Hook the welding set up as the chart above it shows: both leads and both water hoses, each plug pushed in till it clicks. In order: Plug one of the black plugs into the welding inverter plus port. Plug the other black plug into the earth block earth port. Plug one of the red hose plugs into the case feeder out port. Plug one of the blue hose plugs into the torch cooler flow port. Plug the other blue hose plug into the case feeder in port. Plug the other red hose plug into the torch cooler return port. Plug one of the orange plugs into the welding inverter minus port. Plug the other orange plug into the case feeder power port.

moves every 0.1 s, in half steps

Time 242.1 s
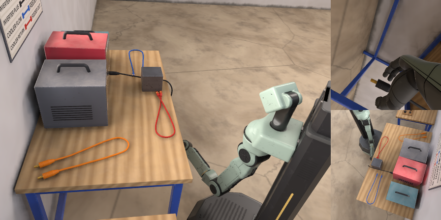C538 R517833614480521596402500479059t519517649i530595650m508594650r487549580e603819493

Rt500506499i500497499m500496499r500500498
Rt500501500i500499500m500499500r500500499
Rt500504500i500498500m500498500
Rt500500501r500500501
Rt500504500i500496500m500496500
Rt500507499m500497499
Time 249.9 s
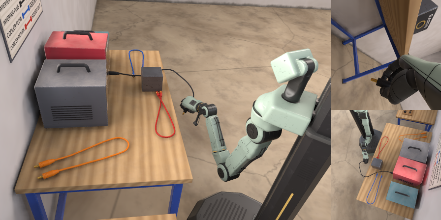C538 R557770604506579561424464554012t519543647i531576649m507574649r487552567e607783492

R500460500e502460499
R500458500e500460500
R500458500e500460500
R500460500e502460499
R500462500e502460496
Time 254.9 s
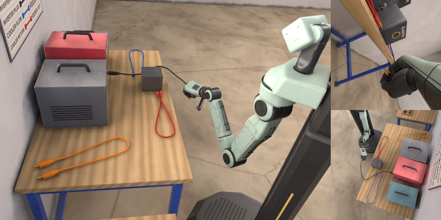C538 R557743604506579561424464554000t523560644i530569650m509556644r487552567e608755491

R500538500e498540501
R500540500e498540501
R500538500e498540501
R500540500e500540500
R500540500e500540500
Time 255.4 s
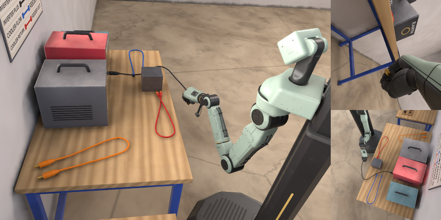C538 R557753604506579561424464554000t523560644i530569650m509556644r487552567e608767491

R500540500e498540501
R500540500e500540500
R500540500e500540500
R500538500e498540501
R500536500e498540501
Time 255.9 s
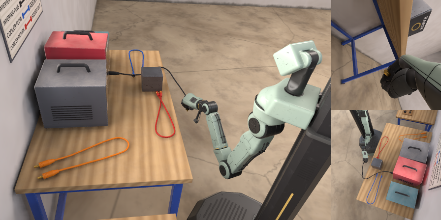C538 R557766604506579561424464554000t523560644i530569650m509556644r487552567e608778491

R500540500e500540500
R500540500e500540500
R502538499e498540501
R502538499e498540501
R500542500e500540500
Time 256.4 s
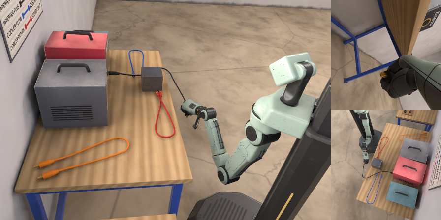C538 R557777604506579561424464554000t523560644i530569650m509556644r487552567e608789491

R500542500e500540500
R499540498e500540500
R500538500e498540501
R500538500e500540503
R500540500e498540501
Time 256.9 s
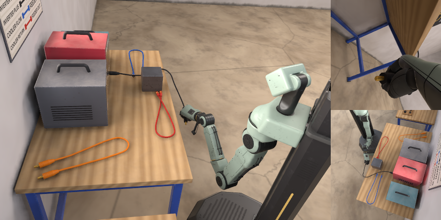C538 R557788604506579561424464554000t523560644i530569650m509556644r487552567e608801491

R500540500e500540500
R500538500e498540501
R500540500e500540500
R500538500e500540500
R500538500e498540501
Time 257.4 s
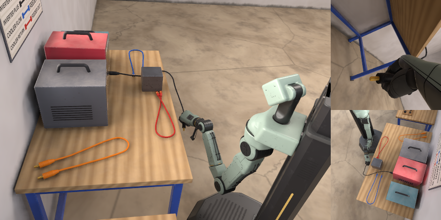C538 R557799604506579561424464554000t523560644i530569650m509556644r487552567e608812491

R500534500e498540504
R500530500e497538505
R500524500e498530504
R500516500e500520503
R502510499
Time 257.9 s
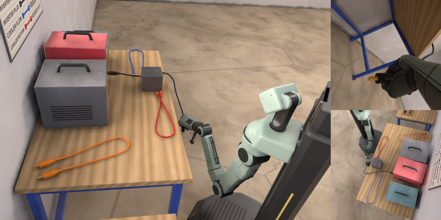C538 R557807604506579561424464554000t523560644i530569650m509556644r487552567e607821492

hold
hold
hold
R493504501505496496500
R483510502510492494500
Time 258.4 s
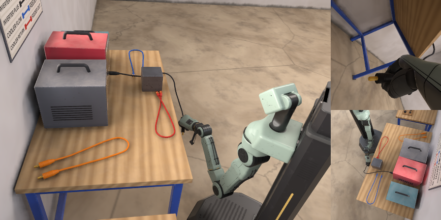C538 R557808604507578563423464552000t523560644i530569650m509556644r487552567e608821491

R476516502516490491500
R471518504519486489500
R469518503521484487500
R467520505522484486500
R467518505522484486500
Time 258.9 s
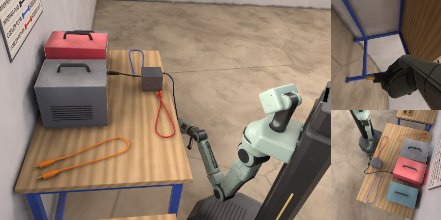C538 R548812606506564576413466535000t523560644i530569650m509556644r487552567e608822486

R469518503522484489500
R469520503522484489500
R467520505522484486500
R467518505522484486500
R469518503521484487500
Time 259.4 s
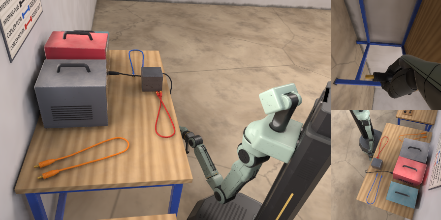C538 R540816607501548588405472517000t523560644i530569650m508556644r487552567e609823484

R470520505521484487500
R468520506522482486500
R468520506522482486500
R470520505522484486500
R470522505522484486500
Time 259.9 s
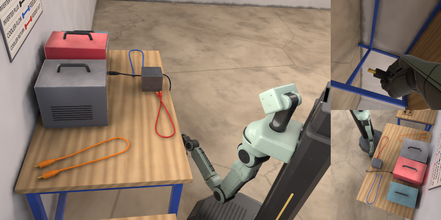C538 R530821610491526596401485495000t523560644i530569650m508556644r487552567e608823485

R470522505521484487500t502524487i498481492m498494497
R473520505519484489500t501518492i498484494m498497499
R476516505518486487500t501521489i497482493m499495498
R481514506515490490500t502524487i496481492m500494497
R487510503510492494500t503526485i496480491m500493496
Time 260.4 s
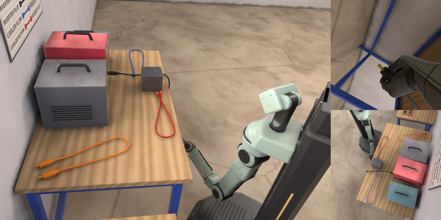C538 R522825611481511598402498481000t522560644i531569650m507555644r487552567e606822488

Rt503527485i496479491
Rm498493496
hold
Rm499493496
Rt504521487
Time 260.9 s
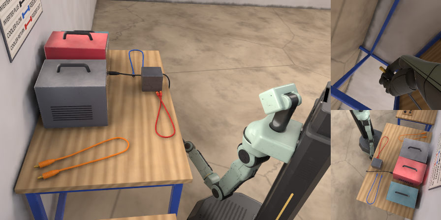C538 R522825612479509597402500479000t520566642i533565649m506552643r487552568e606822489

Rm501496498
R497500500
R497502500
Ri494483493
hold
hold
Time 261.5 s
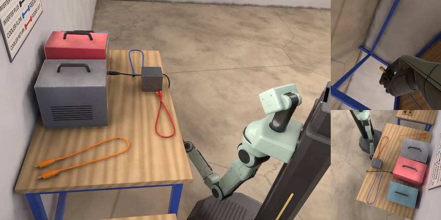C538 R521826612479509597402500479000t519567642i532565649m505552643r487552568e606822489

Rt504516491i495485494m501497499r500499501
Rt502498499i497494497m501506502r500498505
Rt500478506i499505500m502517506r499499507
Rt499470507i500509500m501522507r500498510
Rt499466508i500509501m501521508r500498508
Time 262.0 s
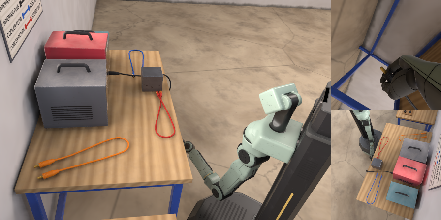C538 R521826612479509597402500479001t521549646i531573649m507566647r486549577e606822489

Rt497476506i499505501m501518506
Rt499494501m501506501
Rm501502500
Rt500499500i500501500m501503500
Rt500495500i500505499m500506500
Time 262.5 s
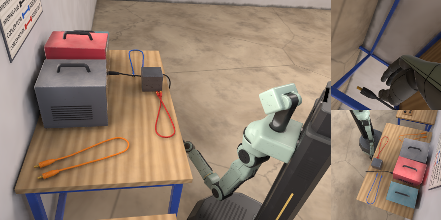C538 R521826612479509597402500479023t519535649i530577650m508577650r487548580e606822489

Rt500492500i500508499m500509500
Rt500490500i500510500m500510500
hold
Ri500504500
hold
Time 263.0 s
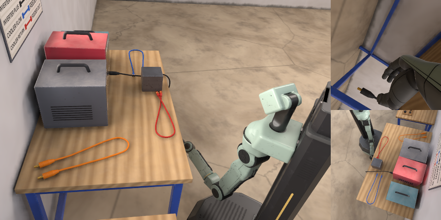C538 R521826612479509597402500479044t519524649i531588650m508588650r487548580e606822489

hold
Rt500498500i500502500m500502500
Rt500494500i500506500m500505500
Rt500491500i500509500m500508500
Rt500489500i500510500m500510500
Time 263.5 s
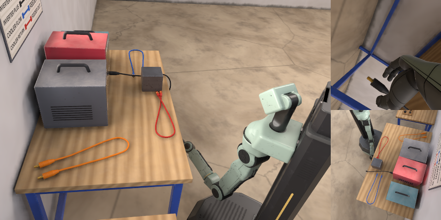C538 R521826612479509597402500479058t519517649i531595650m508595650r487548580e606822489

Rt501490500i500510500m500510500
hold
hold
Rt500499500
R502498490t500498500i500502500m500502500
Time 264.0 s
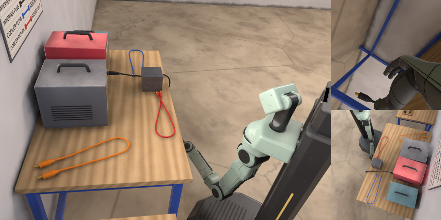C538 R521826611479509597402500479075t520509649i531603650m509603650r487548580e606822489

R508496472t500497500i500503500m500503500
R510496460i500502500
R510496457
R508498469
R504498486
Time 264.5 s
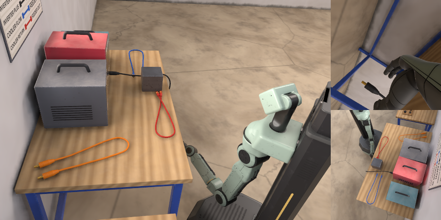C538 R524825602479509597402500479080t520507649i531605650m509606650r487548580e610823481

hold
hold
hold
hold
hold
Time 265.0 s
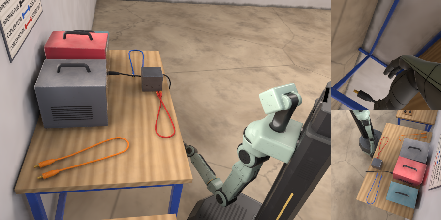C538 R524825602479509597402500479080t520507649i531605650m509606650r487548580e610823481

hold
hold
hold
hold
hold
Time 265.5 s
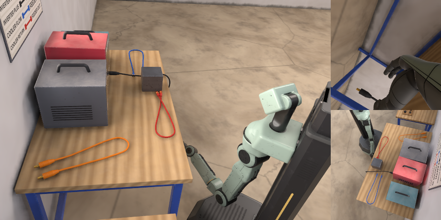C538 R524825602479509597402500479080t520507649i531605650m509606650r487548580e610823481

hold
hold
hold
hold
hold
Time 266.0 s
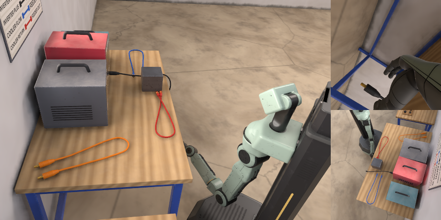C538 R524825602479509597402500479080t520507649i531605650m509606650r487548580e610823481

hold
hold
hold
hold
hold
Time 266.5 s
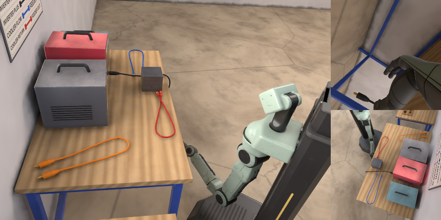C538 R524825602479509597402500479080t520507649i531605650m509606650r486548580e610823481

hold
hold
hold
hold
hold
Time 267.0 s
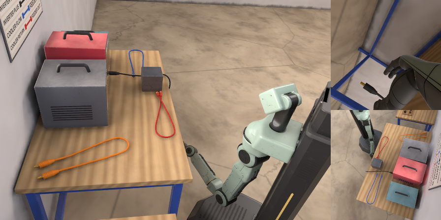C538 R524825602479509597402500479080t520507649i531605650m509606650r487548580e610823481

hold
hold
hold
hold
hold
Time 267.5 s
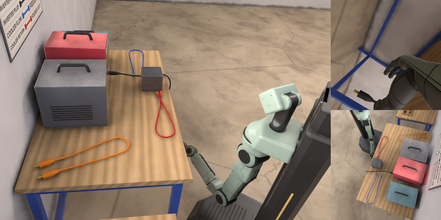C538 R524825602479509597402500479080t520507649i531605650m509606650r486548580e610823481

hold
hold
hold
hold
hold
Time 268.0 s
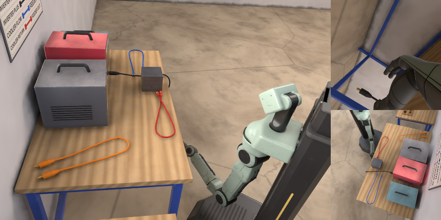C538 R524825602479509597402500479080t520507649i531605650m509606650r486548580e610823481

hold
hold
hold
hold
hold
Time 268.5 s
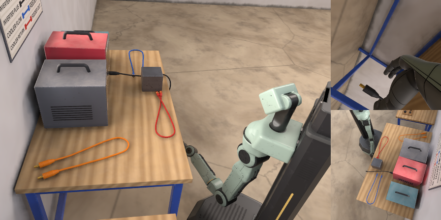C538 R524825602479509597402500479080t520507649i531605650m509606650r486548580e610823481

hold
hold
hold
hold
hold
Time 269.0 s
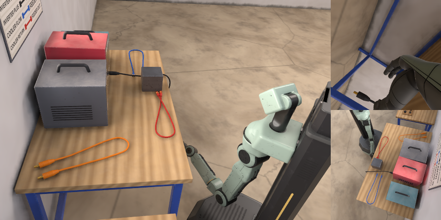C538 R524825602479509597402500479080t520507649i531605650m509606650r486548580e610823481

hold
hold
hold
hold
hold
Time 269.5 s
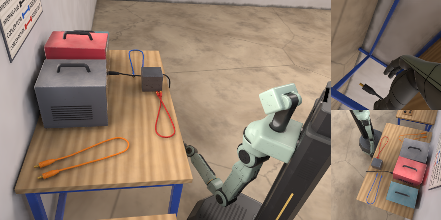C538 R524825602479509597402500479080t520507649i531605650m509606650r487548580e610823481

hold
hold
hold
hold
hold
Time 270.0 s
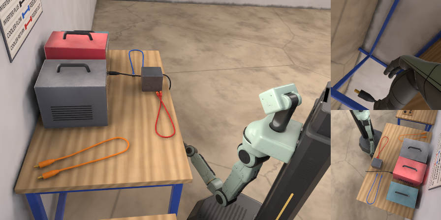C538 R524825602479509597402500479080t520507649i531605650m509606650r487548580e610823481

hold
hold
hold
hold
hold
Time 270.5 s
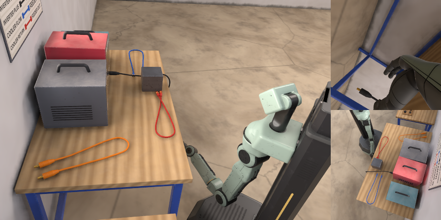C538 R524825602479509597402500479080t520507649i531605650m509606650r486548580e610823481

hold
hold
hold
hold
hold
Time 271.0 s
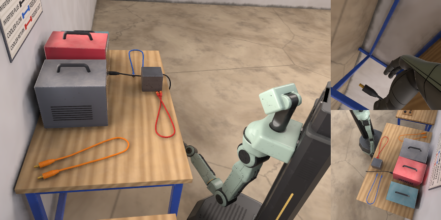C538 R524825602479509597402500479080t520507649i531605650m509606650r486548580e610823481

hold
hold
hold
hold
hold
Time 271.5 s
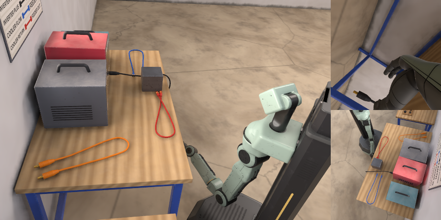C538 R524825602479509597402500479080t520507649i531605650m509606650r487548580e610823481

hold
hold
hold
hold
hold
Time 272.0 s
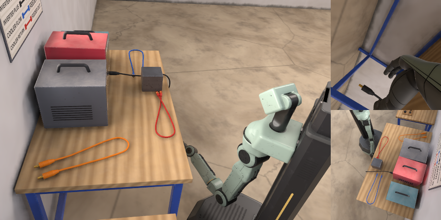C538 R524825602479509597402500479080t520507649i531605650m509606650r487548580e610823481

hold
hold
hold
hold
hold
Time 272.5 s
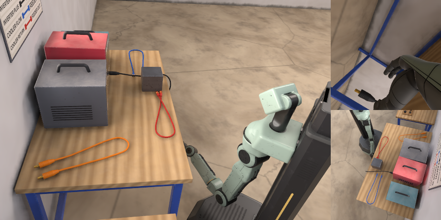C538 R524825602479509597402500479080t520507649i531605650m509606650r487548580e610823481

hold
hold
hold
hold
hold
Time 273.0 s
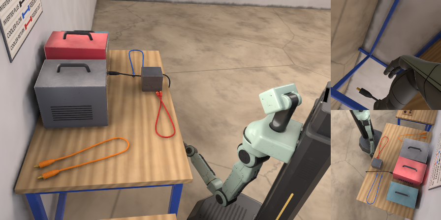C538 R524825602479509597402500479080t520507649i531605650m509606650r487548580e610823481

hold
hold
hold
hold
hold
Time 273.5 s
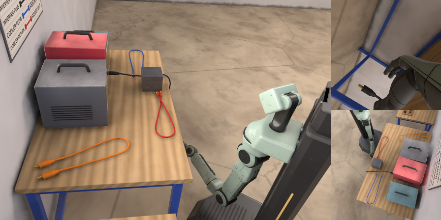C538 R524825602479509597402500479080t520507649i531605650m509606650r486548580e610823481

hold
hold
hold
hold
hold
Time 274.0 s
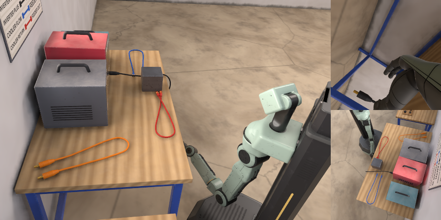C538 R524825602479509597402500479080t520507649i531605650m509606650r487548580e610823481

hold
hold
hold
hold
hold
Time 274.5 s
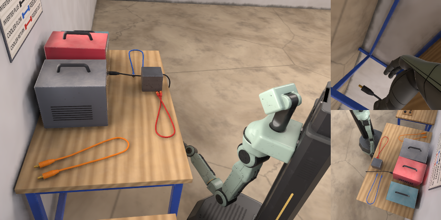C538 R524825602479509597402500479080t520507649i531605650m509606650r487548580e610823481

hold
hold
hold
hold
hold
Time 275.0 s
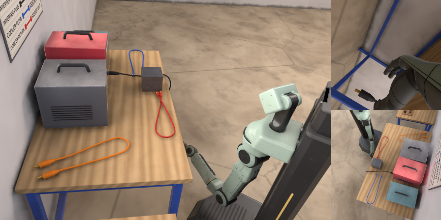C538 R524825602479509597402500479080t520507649i531605650m509606650r487548580e610823481

hold
hold
hold
hold
hold
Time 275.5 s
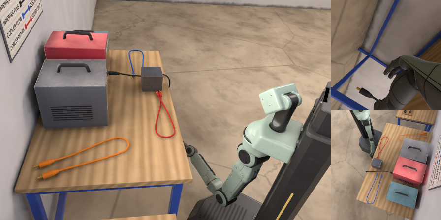C538 R524825602479509597402500479080t520507649i531605650m509606650r487548580e610823481

hold
hold
hold
hold
hold
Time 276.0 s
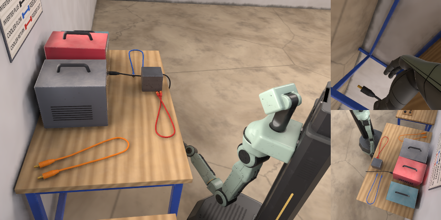C538 R524825602479509597402500479080t520507649i531605650m509606650r487548580e610823481

hold
hold
hold
hold
hold
